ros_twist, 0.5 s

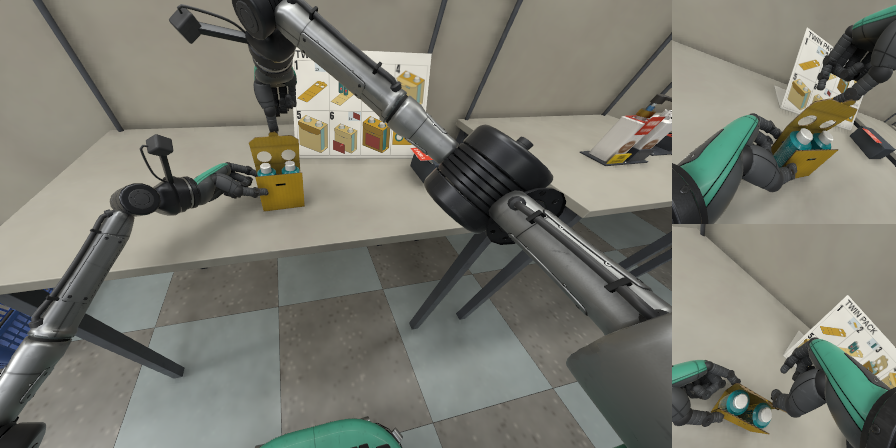R 680 10 173, 1 0 -100, 100 6 1, 16, tips 15 25 123, 16 69 125, 6 43 73, -10 40 66, -21 40 59. L 631 51 62, 2 -91 -42, -100 -2 0, 20, tips 17 -29 123, 16 -82 126, 6 -45 63, -10 -43 56, -22 -42 51. Base. Head -12 32. Camera 192 -18 376, 68 -17 -71, -19 -98 5

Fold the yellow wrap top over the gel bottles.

right_twist: {linear: {x: -0.080, y: -0.005, z: -0.041}, angular: {x: 0.00, y: 0.00, z: 0.00}}
right_gripper: {position: 0.027}
right_thumb: {thumb_x: -0.003, thumb_y: -0.041, thumb_z: 0.007}
right_index: {index_x: -0.003, index_y: 0.024, index_z: 0.006}
right_middle: {middle_x: 0.000, middle_y: 0.000, middle_z: 0.005}
right_ring: {ring_x: 0.000, ring_y: 0.000, ring_z: 0.002}
right_little: {little_x: 0.000, little_y: 0.000, little_z: 0.000}
left_twist: {linear: {x: 0.000, y: 0.000, z: 0.000}, angular: {x: 0.00, y: 0.00, z: 0.00}}
left_gripper: {position: 0.005}
left_thumb: {thumb_x: 0.000, thumb_y: 0.000, thumb_z: 0.000}
left_index: {index_x: 0.000, index_y: 0.000, index_z: 0.000}
left_middle: {middle_x: 0.000, middle_y: 0.000, middle_z: 0.000}
left_ring: {ring_x: 0.000, ring_y: 0.000, ring_z: 0.000}
left_little: {little_x: 0.000, little_y: 0.000, little_z: 0.000}
cmd_vel: {linear: {x: 0.000, y: 0.000}, angular: {z: 0.000}}
head: {pan: 0.00, tilt: 0.00}
